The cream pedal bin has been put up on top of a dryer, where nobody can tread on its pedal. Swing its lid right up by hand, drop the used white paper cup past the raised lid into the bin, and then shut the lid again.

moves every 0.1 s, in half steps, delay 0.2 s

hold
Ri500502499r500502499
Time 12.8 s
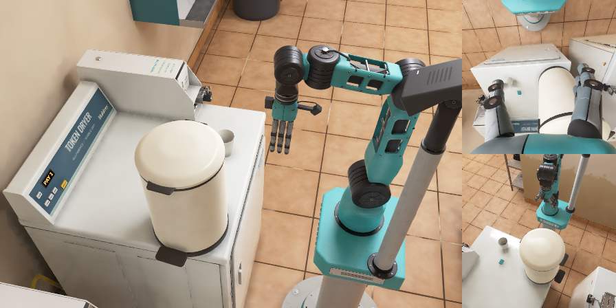C547 R529728481500600500476500403106t500436622i519562623m500562623r481562623

Ri500509496r500509496
Ri500512494r500512494
Ri500520488r500520488
hold
Ri500512491r500512491
hold
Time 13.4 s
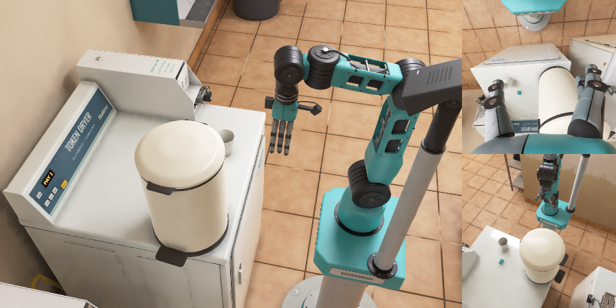C547 R529728481500600500476500403106t500436622i519574618m500562623r481574618

Ri500503497r500503497
hold
hold
R498502496
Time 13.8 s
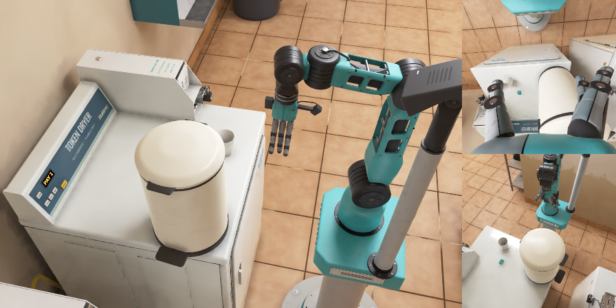C547 R529728481500600500476500403106t500436622i519584610m500562623r481584610

R496502491500500504500t500503501m500496501
R495502485500500507500t500506502i500501499m500490503r500501499
R492500479500502507500t500502500i500503497m500499500r500503497
R486502473499502509500t500506502i500502498m500492502r500502498
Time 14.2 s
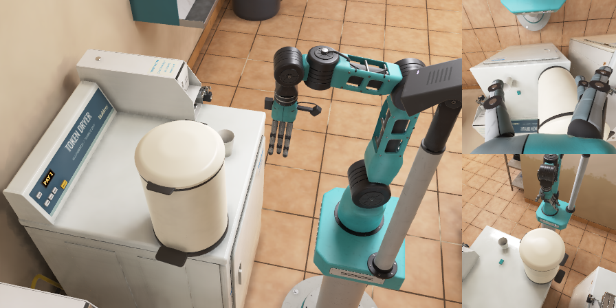C547 R528728480499600500476500403106t500436622i519583611m500562623r481583611

R483504466500504512500t500499499i500503497m500503498r500503497
R480506460498506515500t500501500m500499500
R477510453497508517500t500508502i500502498m500487502r500502498
R476512448494510517500t500499499i500504497m500502499r500504497
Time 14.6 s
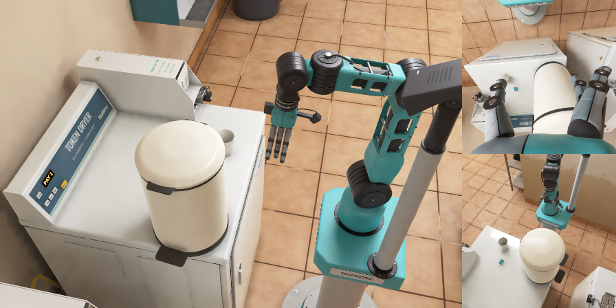C547 R526728474492600500475498403099t500441623i519582612m500555625r481582612

R474514444491514518500t500501498m500500498
R470516442491518518500t500501498m500503497
R469516441491520518500
R469516443488522519500t500504499m500497499
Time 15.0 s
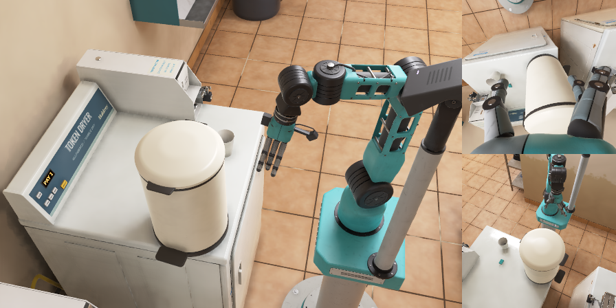C547 R520731464480598497468490406096t500443623i519583611m500553625r481583611

R472516447488524519500t500505500m500496500
R471518452488526519500t500505500m500495500
R467518454487526518500m500495500
R467520458487528518500t500503500m500495500
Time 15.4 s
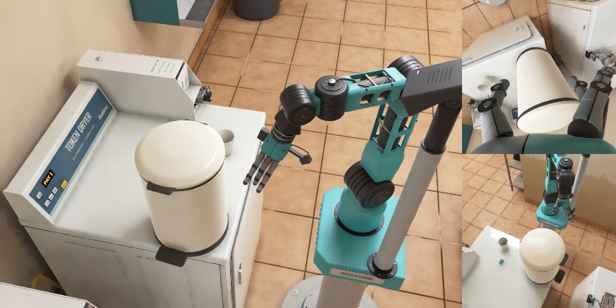C547 R514734452466594494455479413090t500447622i519585610m500551623r481585610

R467520463488528519500t500506500m500495500
R466520465488530519500t500508500m500495500
R466518467487530520500t500510500m500495500
R467518470487530520500m500495500
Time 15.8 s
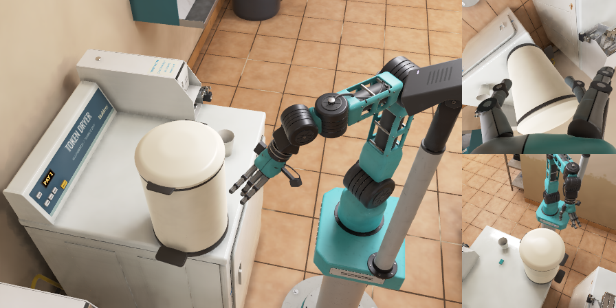C547 R507738442453588495442465427080t500450622i519585610m500546623r481585610

R467516473486530522500t500508500m500495500
R468514476488530523500m500495500
R469512481488530523500t500507499m500495500
R470510484490528524500m500495500
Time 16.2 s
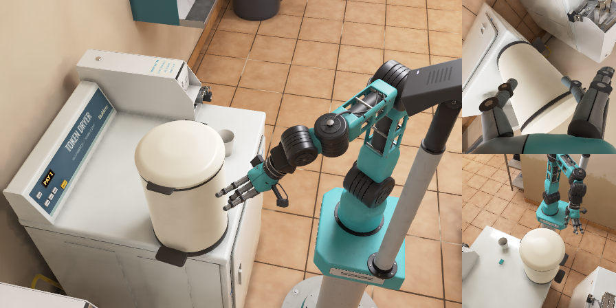C547 R499742436440580498434449445066t500459622i519585610m500540623r481585610

R471508487489526526500t500506500m500495500
R472506488490526527500t500505500m500495500
R473502490490524527500m500495500
R475500491489522529500m500495500
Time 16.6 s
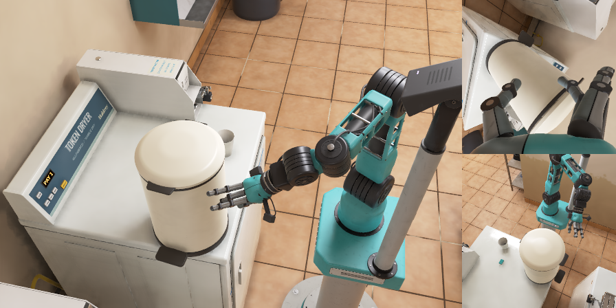C547 R492744432427569506434434464055t500465622i519585610m500535623r481585610

R478498494491520530500t500511498i500499500m500483497r500499500
R478494494493518531500t500501500i500502498m500499500r500502498
R478492494493516531500t500506499i500501499m500493499r500501499
R478490494491516530500t500497500m500506501
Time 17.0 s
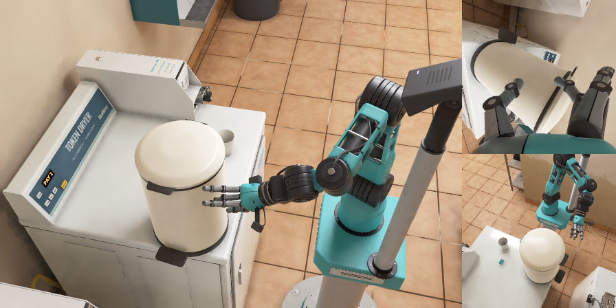C547 R487744431417553515445419480043t500469622i519584610m500528623r481584610

R481490493494514529500t500498501i500503497r500503497
R483488494494512529500t500497501
R484488495494508529500
R485486498495508527500
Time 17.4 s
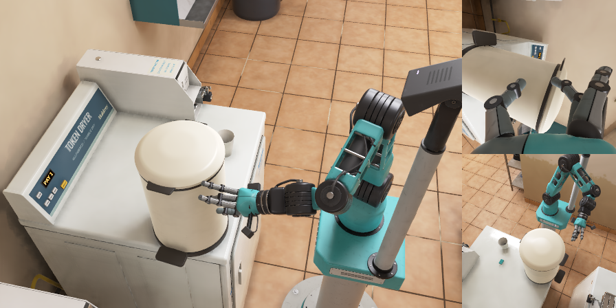C547 R482741429409535522462408490040t500472621i519583611m500526623r481583611

R486488496496508526500
R486490496497506524500
R487492499496506521500
R487494502497506517500
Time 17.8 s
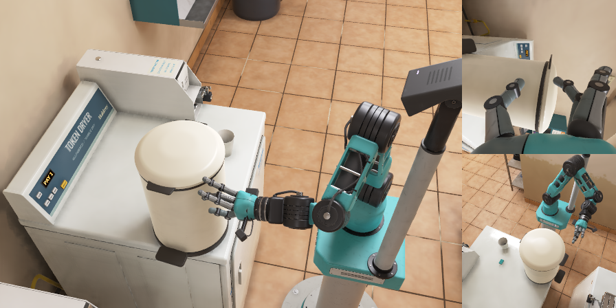C547 R479738429405518527481402496043t500470622i519583611m500528623r481583611

R489496503499504513500
R489496503500504512500
R492498502499504509500
R493498503497502508500
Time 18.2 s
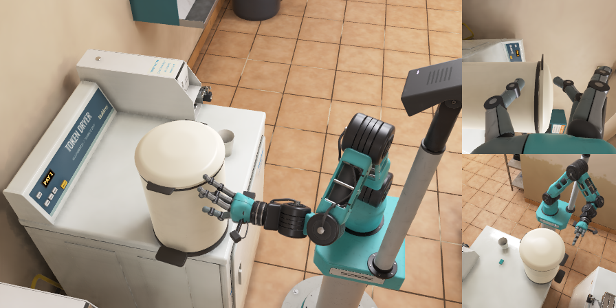C547 R476736429405506530494400499044t500470622i519583611m500528623r481583611

R496500502499502506500
R496500502
hold
hold
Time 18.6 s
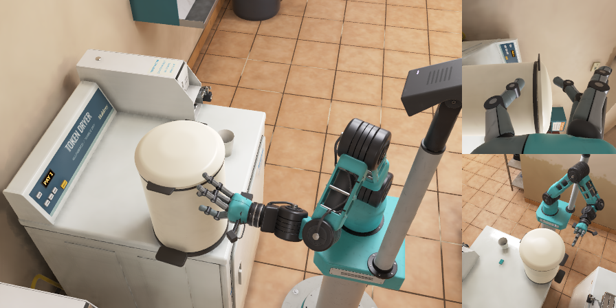C547 R475736429405501532499400500044t500470622i519583611m500528623r481583611

Rt500501500
R494500501t500502500m500498500
R488500504t500506499i500502498m500493499r500502498
R478500510t500503500i500503497m500497501r500503497
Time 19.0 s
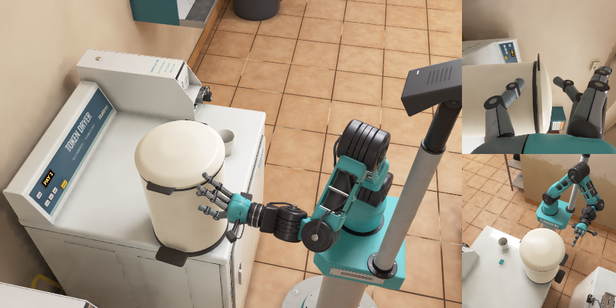C547 R474736429405500532500400500044t500470622i519583611m500528623r481583611

R467500512t500505500m500496501
R460502515t500505500m500496501
R459502517i500503497m500494499r500503497
R457500516t500501500i500504497m500498500r500504497
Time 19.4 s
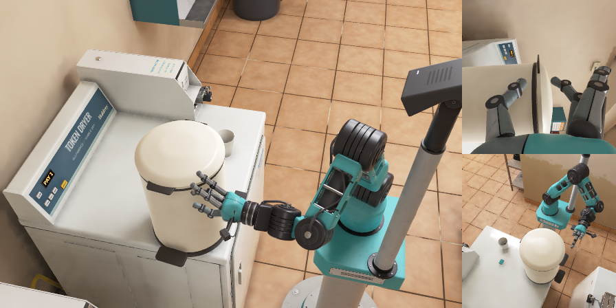C547 R470736431405500532500400500036t500474622i519582612m500525623r481582612

R457500516t500503500m500497500
R461500514t500502500m500498500
R466500514500502500500t500506499i500502499m500492498r500502499
R472500511t500502500i500502498m500497500r500502498
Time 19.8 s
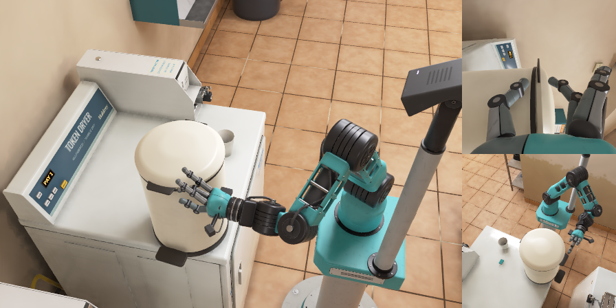C547 R461736434405500532500400500029t500477622i519583611m500521623r481583611

R478502510t500502500m500499500
R486502508t500503499i500501499m500496499r500501499
R492500502t500501500i500501499m500499500r500501499
R496500500t500501500m500498500
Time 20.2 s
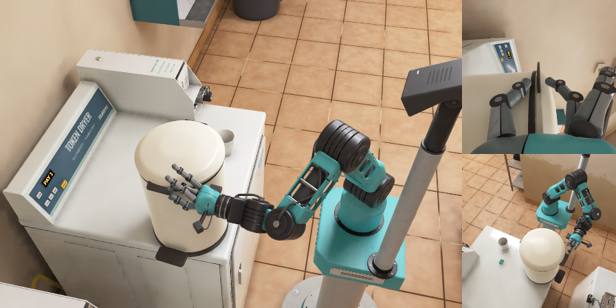C547 R455736437406500533500400500021t500480621i519585609m500516623r481585609

Rt500505499i500498501m500493498r500498501
Rt500501501i500501500m500501501r500501500
Rt500503499i500500501m500496499r500500501
Rt500499501i500502499m500502502r500502499
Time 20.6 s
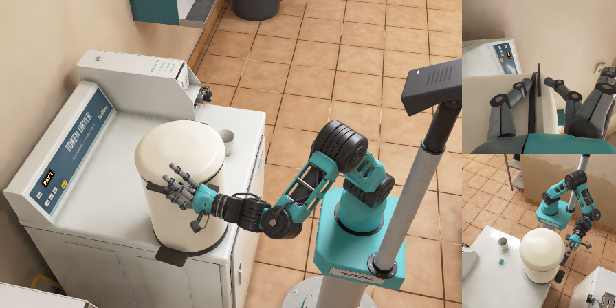C547 R453736437406500533500400500017t500482621i519585609m500514622r481585609

Rt500501500
Rt500503499i500499501m500496498r500499501
Rt500501500i500499500m500499500r500499500
Rt500503500m500497500
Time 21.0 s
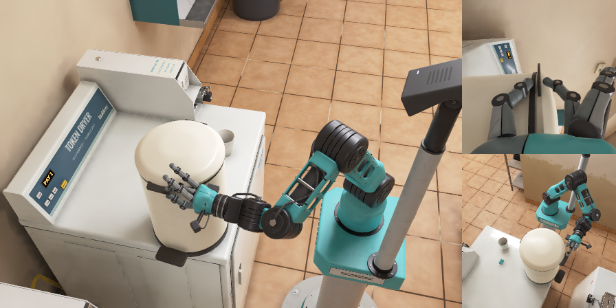C547 R453736437406500533500400500015t500483621i519586608m500513623r481586608

Rt500503501
Ri500502498r500502498
Rt500501500m500497499
Rt500505498i500502498m500491496r500502498
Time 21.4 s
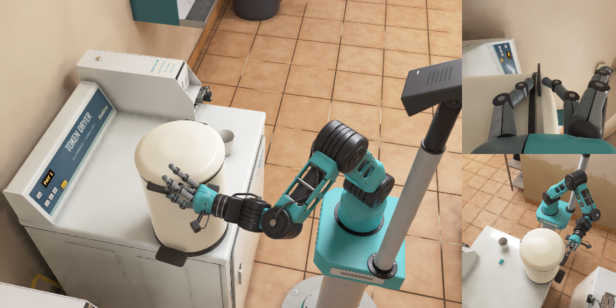C547 R453736437406500533500400500010t500486621i519583611m500510623r481583611

Rt500501500i500503497m500499500r500504497
Rt500504499i500503498m500495498r500503498
Rt500506498i500501499m500490496r500500499
Rt500500501i500503497m500502501r500503497
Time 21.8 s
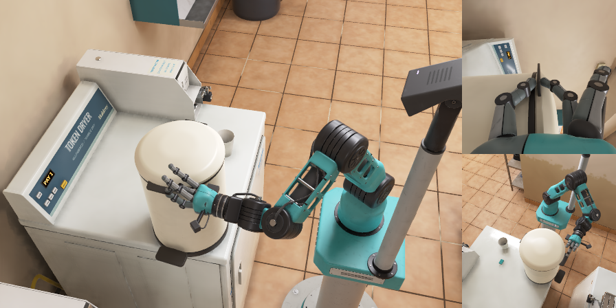C547 R453736437406500533500400500004t500489621i519582612m500508622r481582612

Ri500503497m500503501
R500500500t500498501m500504501
R500496500499500502500m500503501
R500492500497500501500m500501500
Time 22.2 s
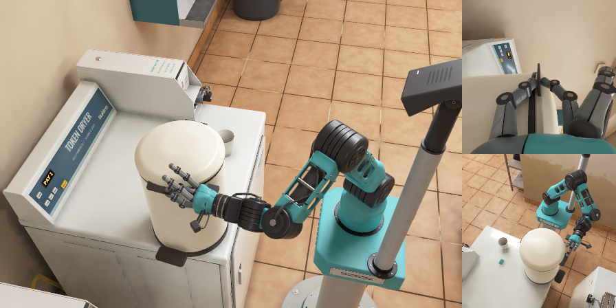C547 R453736437406500533500400500004t500490621i519584610m500509623r481585609

R502486501494500501500m500499500
R501478503491500504500
R501470503487500506500t500501500m500499500
R501464503485500505500t500502500
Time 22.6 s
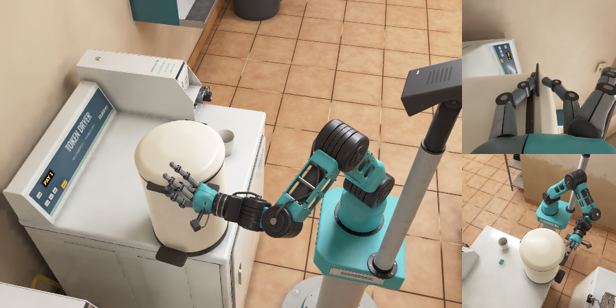C547 R453735437406501533500400502008t500488622i519586608m500511623r481586608

R501456506482500506500
R502450508479500508500t500503499
R503446511478500510500
R503444514475500510500
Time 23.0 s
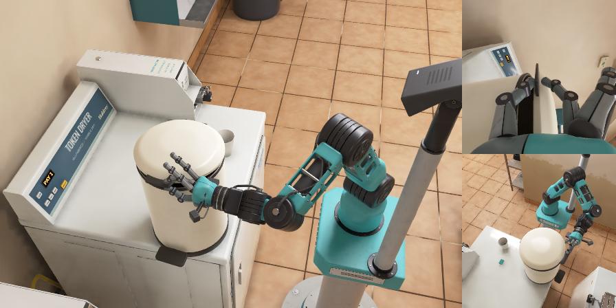C547 R454728438406501533504401513008t500487622i519586608m500510623r481586608

R505442519473500509500t500503499
R505438522473500509500
R507440523473500509500
R509442524475500510500
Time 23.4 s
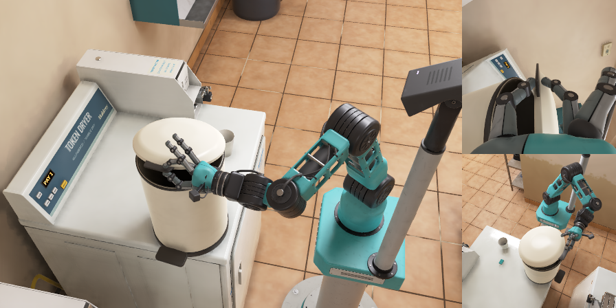C547 R454716441406500533511406531007t500488622i519586608m500510623r481586608

R511444528475500510500t500502499
R512448531475500510500
R511450535473498509500
R512452538473500509500
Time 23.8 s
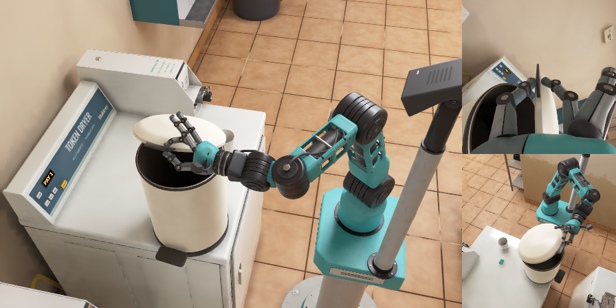C547 R456703446406500533517414548006t500489622i519586608m500510623r481586608

R513456536476500509500
R512462533479500508500
R513468529481500507500
R511478523485500505500
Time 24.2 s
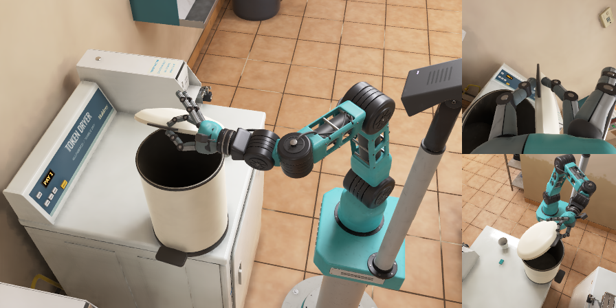C547 R458694453406500533522426564005t500490621i519586608m500510623r481586608

R508484517491500504500
R505492510494500501500t500501500
R502496504497500501500
hold
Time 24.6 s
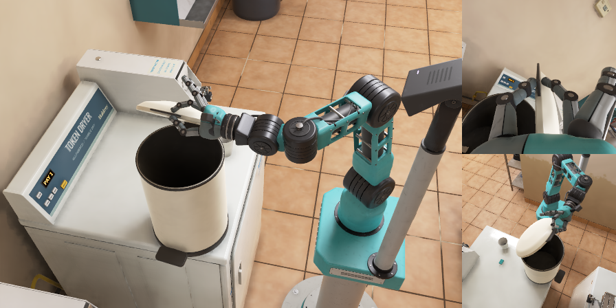C547 R461688459406500533525435572005t500490621i519586608m500510623r481586608

hold
R501496506497500501500t500500499
R503492511494500501500
R506484520490500505500
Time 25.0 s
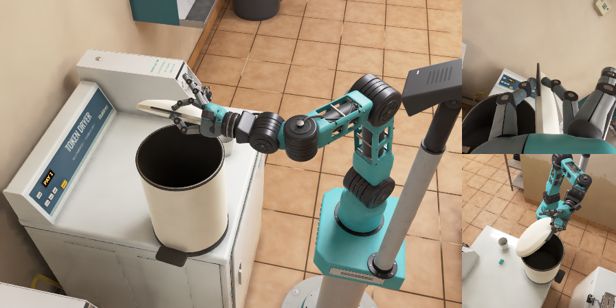C547 R461688459406500533525436572005t500489622i519586608m500510623r481586608

R511480528484500507500
R515472540479500508500t500501500
R517468548474500508500
R518470554473500509500
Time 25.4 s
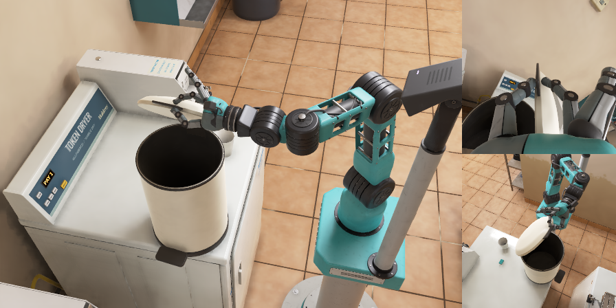C547 R462685463406500533527442577006t500489621i519586608m500510623r481586608

R520472555473500509500
R521476558473500509500t500501500
R520478559473500509500
R519482557473500509500
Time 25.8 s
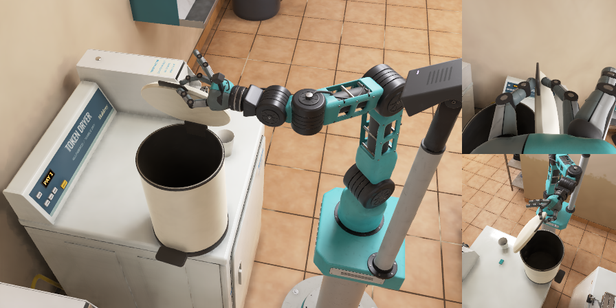C547 R466678474406500533530460587006t500489621i519586608m500510623r481586608

R517486555475500510500
R518488551479500508500
R517492546481500507500
R514494534484500507500
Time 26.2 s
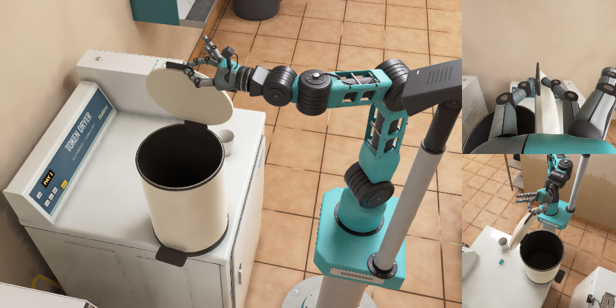C547 R470674486405500533532480593006t500489622i519586608m500510623r481586608

R510496525488500504500
R507498516492500502500
R505500510494500501500
hold
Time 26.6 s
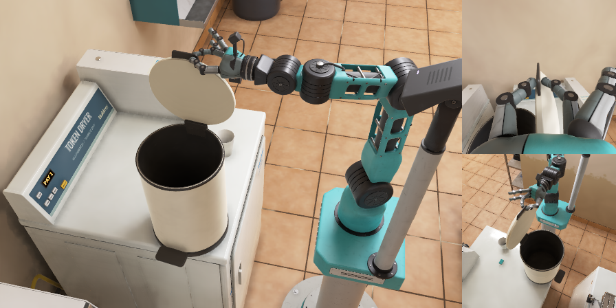C547 R473673494405500533533492594006t500489622i519586608m500510623r481586608

R501500503
hold
hold
R502500504497500501500t500499500m500501500
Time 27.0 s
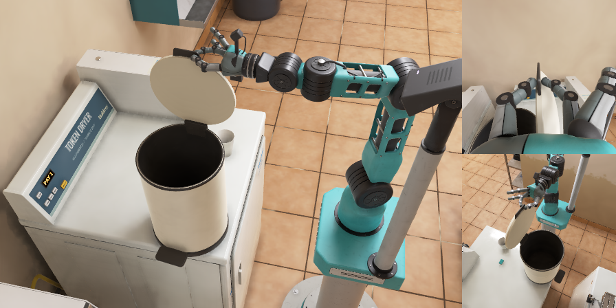C547 R473673495405500533533495594006t500489622i519586608m500510623r481586608

R505500510494500501500t500498500m500502500
R508500521492500502500t500497500m500503500
R509500527491500504500t500498500m500501500
R510502530490500505500t500497500m500503500
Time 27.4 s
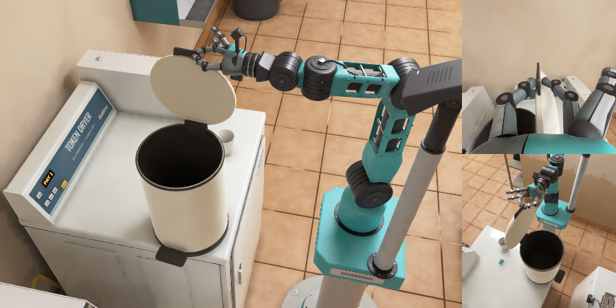C547 R474673496405500533533497594007t500489622i519586608m500510623r481586608

R509502527491500504500t500498500m500501500
R506502520492500502500t500497500m500503500
R506500513494500501500t500498500
hold
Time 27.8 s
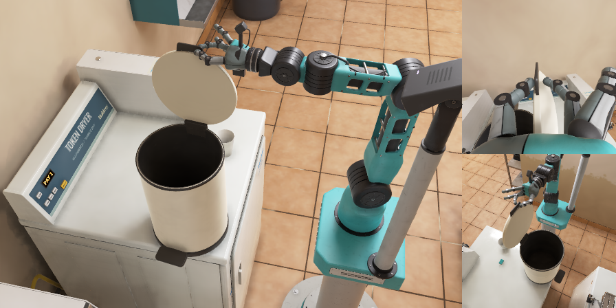C547 R476673502405500533533504594012t500486622i519586608m500513623r481586608

hold
R498502499
hold
hold
